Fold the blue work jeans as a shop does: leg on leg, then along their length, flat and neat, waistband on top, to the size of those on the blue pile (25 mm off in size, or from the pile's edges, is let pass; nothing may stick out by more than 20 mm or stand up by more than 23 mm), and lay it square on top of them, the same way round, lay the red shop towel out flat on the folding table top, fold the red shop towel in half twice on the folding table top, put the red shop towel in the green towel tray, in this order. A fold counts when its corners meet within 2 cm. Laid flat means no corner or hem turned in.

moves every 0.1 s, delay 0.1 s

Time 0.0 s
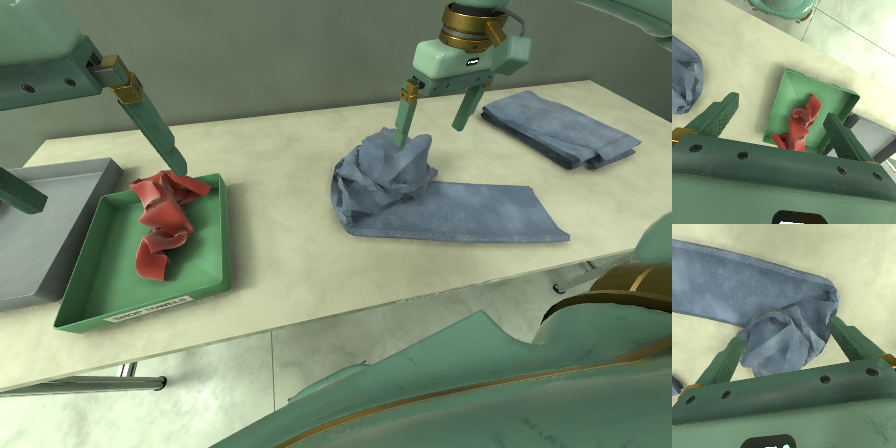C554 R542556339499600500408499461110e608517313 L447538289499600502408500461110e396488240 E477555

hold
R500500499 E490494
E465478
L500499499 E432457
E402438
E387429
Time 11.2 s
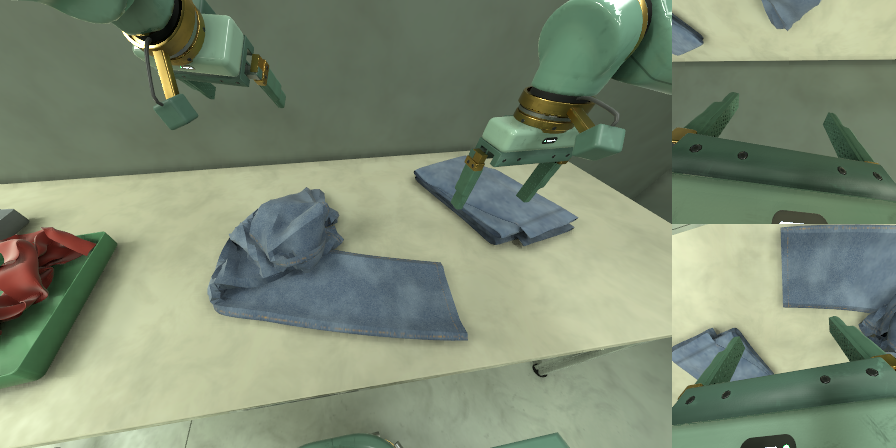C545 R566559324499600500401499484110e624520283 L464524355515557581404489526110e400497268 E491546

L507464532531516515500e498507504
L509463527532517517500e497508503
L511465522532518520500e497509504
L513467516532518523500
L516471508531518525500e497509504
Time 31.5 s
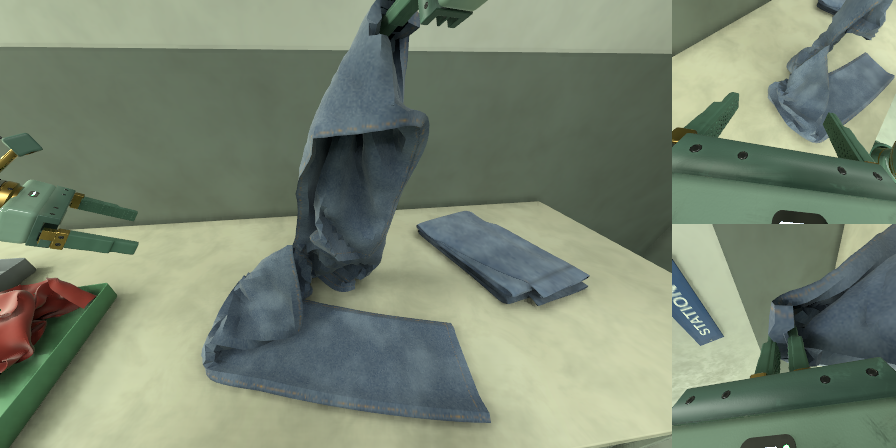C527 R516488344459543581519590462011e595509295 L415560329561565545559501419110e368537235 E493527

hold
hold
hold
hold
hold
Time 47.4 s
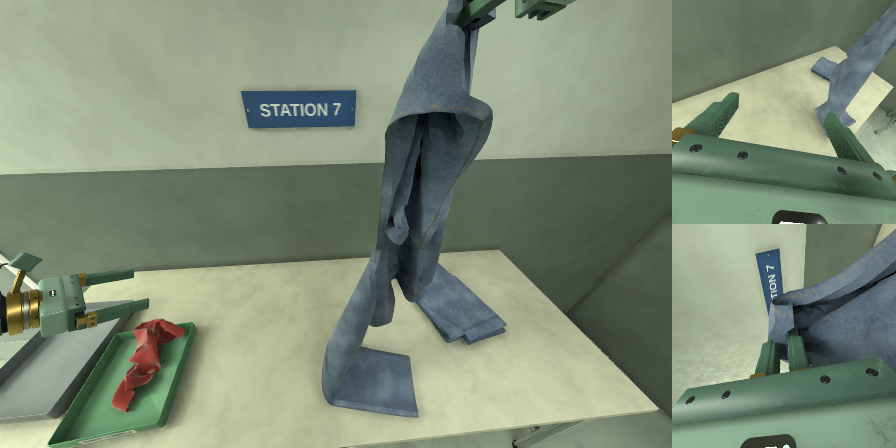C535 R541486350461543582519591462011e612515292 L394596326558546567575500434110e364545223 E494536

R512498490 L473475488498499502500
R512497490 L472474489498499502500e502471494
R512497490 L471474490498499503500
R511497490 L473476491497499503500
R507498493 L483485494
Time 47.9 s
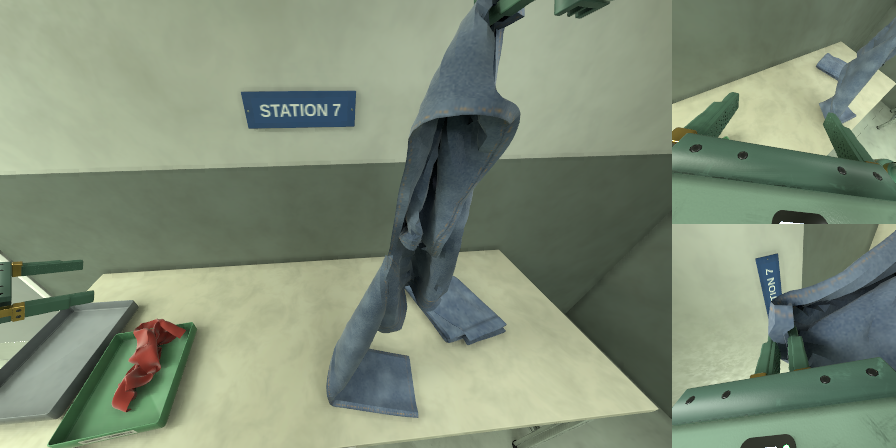C535 R547486345461543582519590462011e617516289 L379583320555551566577501436110e365529220 E494536

hold
hold
hold
hold
hold
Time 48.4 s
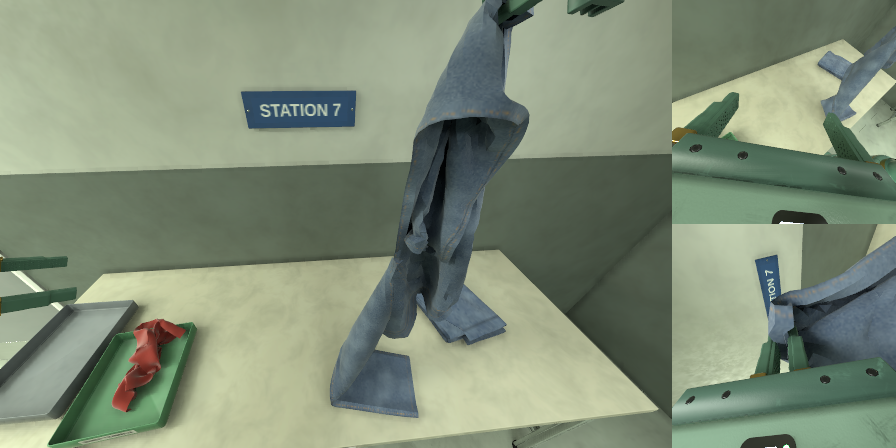C535 R548486344461543581519590461011e617516288 L377582320555552566577501436110e366528220 E494536

R501497498 L501500498
L500501498
hold
L500500499
hold
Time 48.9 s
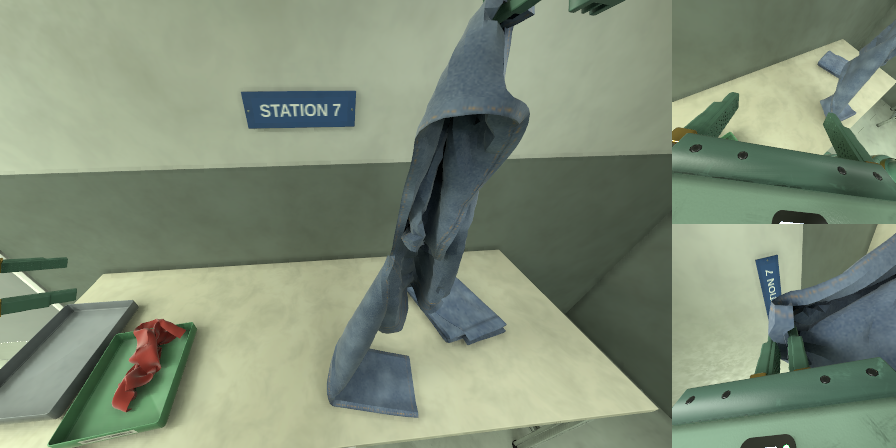C535 R548486344461543582519590462011e617516288 L377582320555552566577501436110e366528219 E494536

hold
R501498498
hold
R500500498e499502500 L500501499e500503499
R500503498e499506501 L500506498e500508498
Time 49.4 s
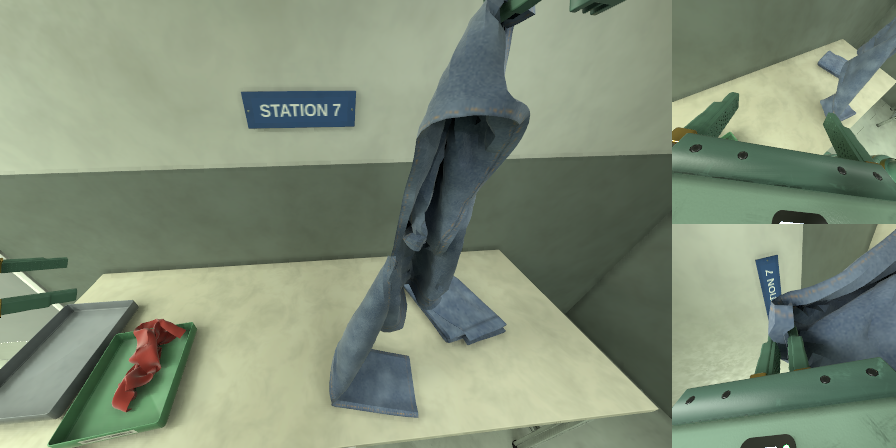C535 R548486344461543582519590462011e617516288 L377582319555552566577501436110e366528219 E494536

R500508498e499511502 L500511498e500514498
R500513498e499516502 L500515499e500518498
R500519499e499521502 L500519499e500523499
R500523500e500524502 L500524499e499526499
R500523500e501524502 L500524500e499525500
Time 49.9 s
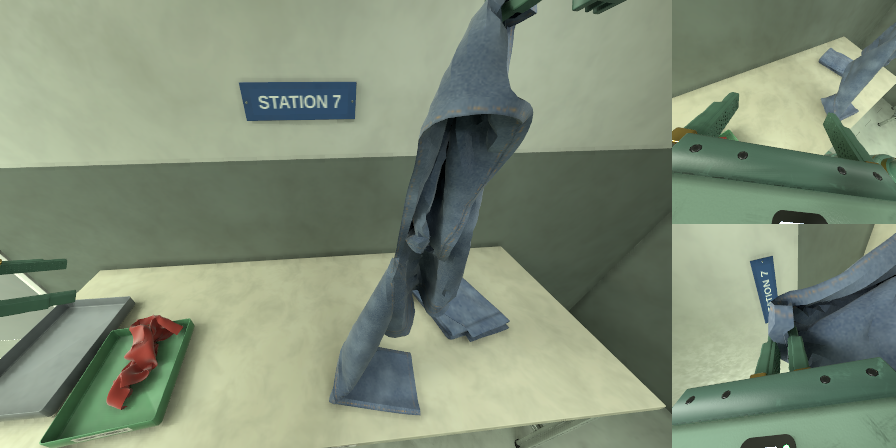C535 R548486344461543582519590462011e617517289 L378583319555552566577501436110e365530218 E494536

R500520499e501522501 L500522500e500522501
R500520498e500522501 L500522499e500522500
R500521498e499523502 L500522499e500522500
R500520499e499522502 L500521499e500522500
R500520500e499522502 L500521499e500522500
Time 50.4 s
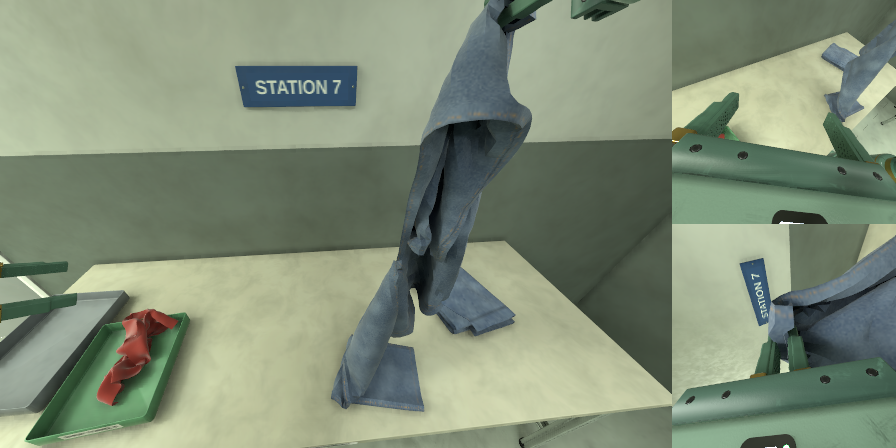C535 R548487343461543582519590462011e617518289 L378584318555552566577501436110e365531218 E494536

R500521499e499523502 L500521500e500522500
R500521499e500523502 L500522500e500522501
R500521499e500522502 L500523499e500522501
R500519499e500521502 L500521499e500520500
R500519499e500521502 L500520499e500520501
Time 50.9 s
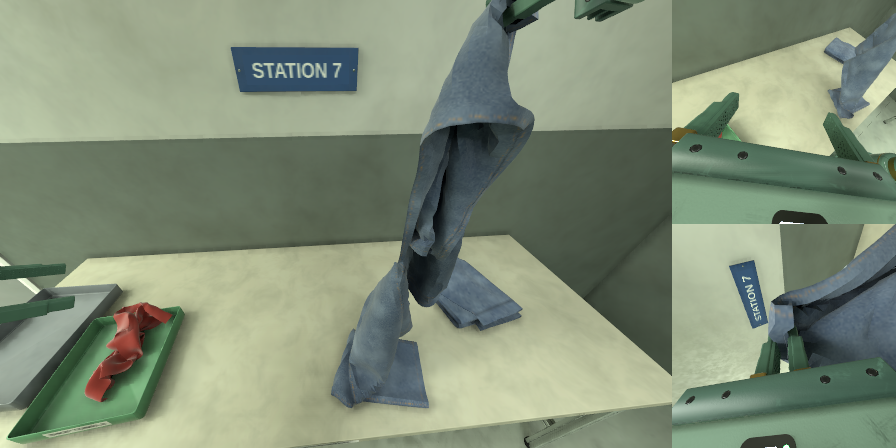C535 R548487342461543582519590462011e617518288 L378584317555552566577501436110e365531216 E494536

R500519499e499521503 L500520499e500520501
R500519499e499521503 L500520499e500520501
R500520499e500522503 L500521500e500520501
R500519499e500520502 L500520500e500519501
R500518499e500520502 L500519499e500518501
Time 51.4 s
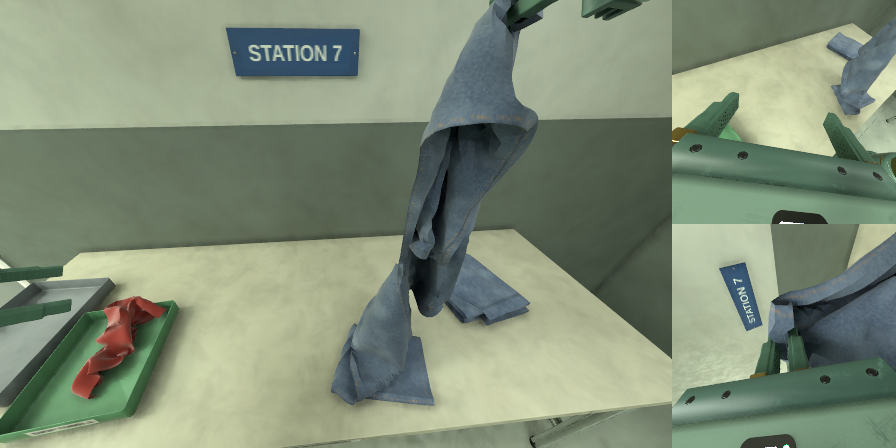C535 R548487340461543582519590462011e617519288 L378584315555552566577501436110e366530215 E494536

R500518499e499520503 L500519499e501518501
R500518499e499521504 L500519499e500519501
R500517498e499519503 L500518499e500518500
R500513498e498516503 L500513499e501516500
R501507498 L500508499
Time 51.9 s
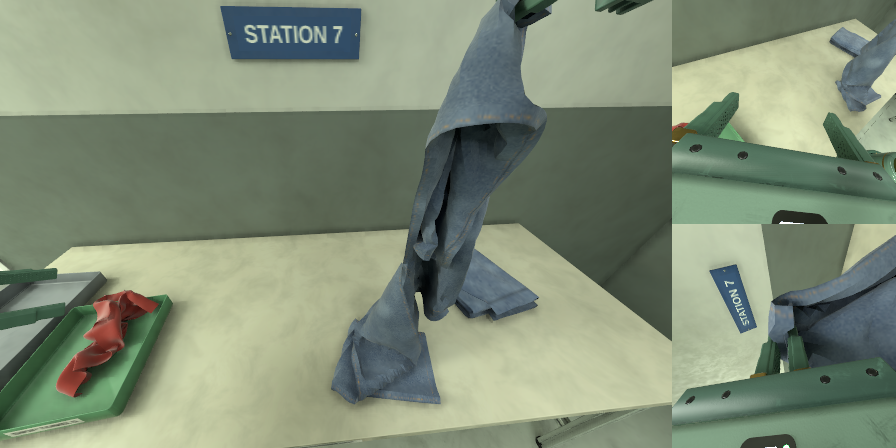C535 R549486338461543582519590462011e617517287 L378582313555552566577501436110e366528213 E494536

R500502498 L500503499
hold
hold
hold
R500499500
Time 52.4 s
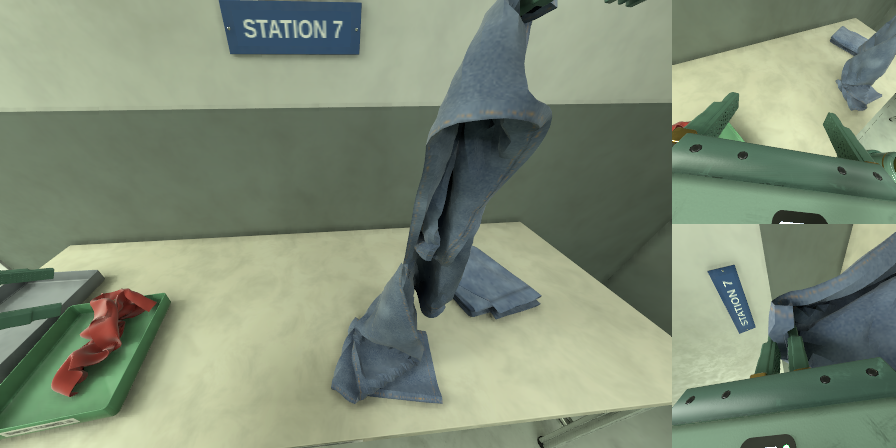C535 R549485337461543582519590462011e617517287 L378582312555552566577501436110e366528212 E494536

hold
hold
hold
hold
hold
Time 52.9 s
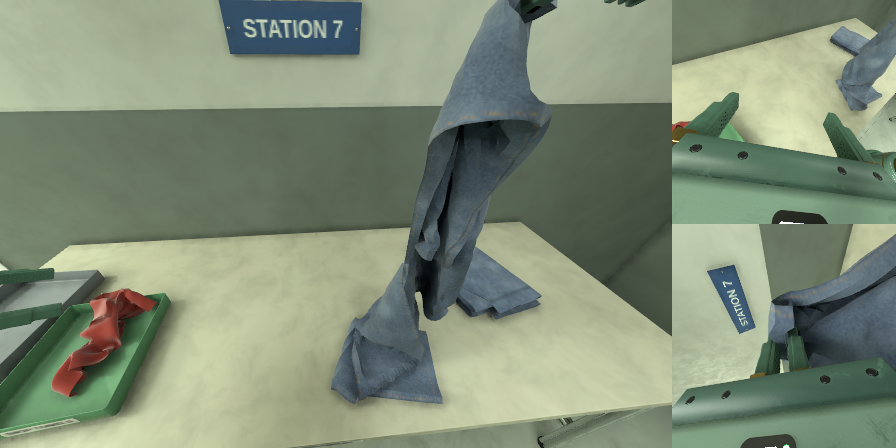C535 R549485337461543582519590462011e617517287 L378582312555552566577501436110e366528212 E494536

hold
hold
hold
hold
hold
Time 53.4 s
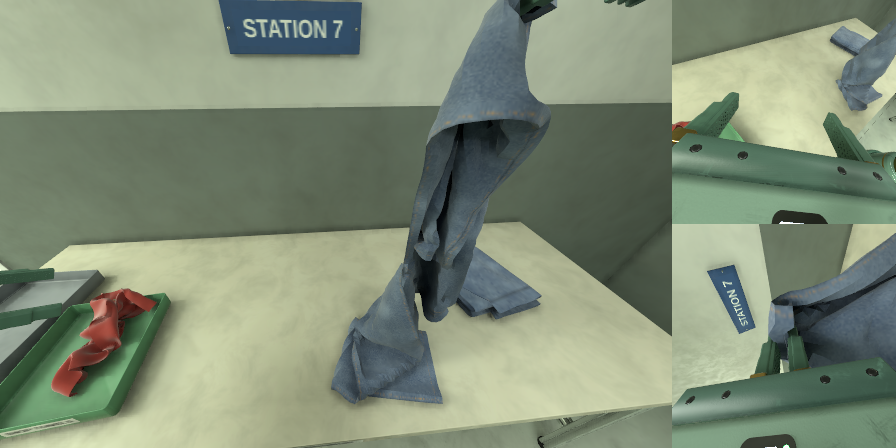C535 R549485337461543582519590462011e617517287 L378582312555552566577501436110e366528212 E494536

hold
hold
hold
hold
hold
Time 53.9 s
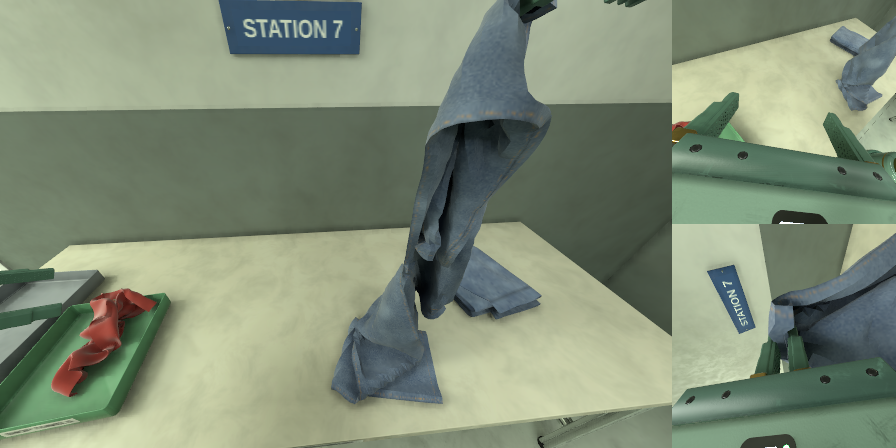C535 R549485337461543582519590462011e617517287 L378582312555552566577501436110e366528212 E494536

hold
hold
hold
hold
hold
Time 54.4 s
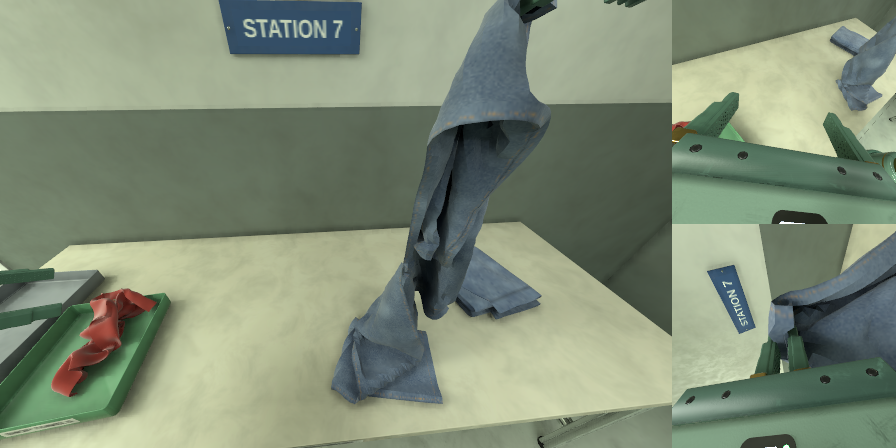C535 R549485337461543582519590462011e617517287 L378582312555552566577501436110e366528212 E494536

hold
hold
hold
hold
hold
hold
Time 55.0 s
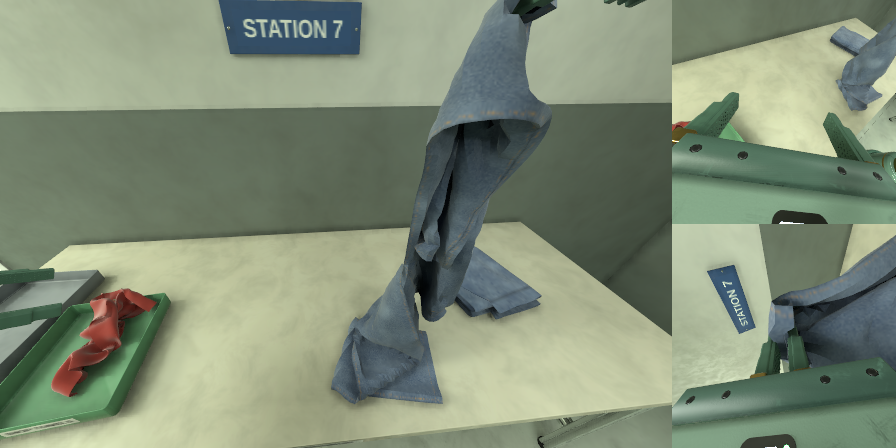C535 R549485337461543582519590462011e617517287 L378582312555552566577501436110e366528212 E494536

hold
hold
hold
hold
hold
